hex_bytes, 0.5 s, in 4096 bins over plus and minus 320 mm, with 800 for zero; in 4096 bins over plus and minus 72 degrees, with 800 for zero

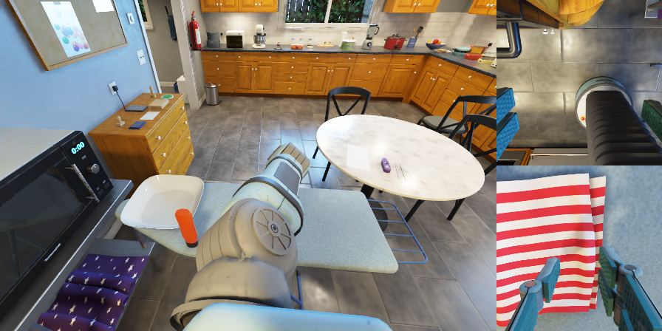R 139 666 592, 6 100 -1, 90 -5 43, 41. L -548 460 -253, 0 100 0, 8 0 100, 120. Camera 1592, 0 62 78, 100 0 0

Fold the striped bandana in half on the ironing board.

7F580188C84A892804BE27FF7FF800800800800000
